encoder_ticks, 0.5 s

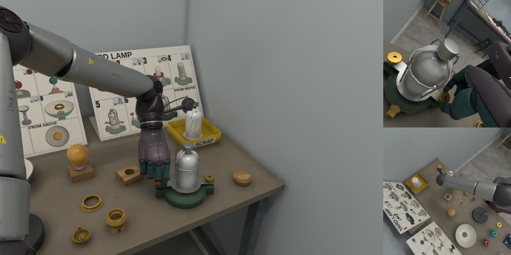R joints -47 56 -50 85 16 83 132, 487 48 59, 0 0 -100, -72 -70 0, 9, tips 12 30 125, 18 65 126, 7 45 69, -10 41 62, -21 41 56. Torso joints 587. Camera 6 -278 558, 77 39 -50, 48 -87 6
1518,2687,1479,3018,2228,2997,3545,9,12,30,125,18,65,126,7,45,69,-10,41,62,-21,41,56,587

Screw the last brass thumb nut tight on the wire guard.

1517,2686,1479,3019,2228,2997,3545,18,11,25,125,18,70,126,7,45,68,-10,41,62,-21,41,56,587
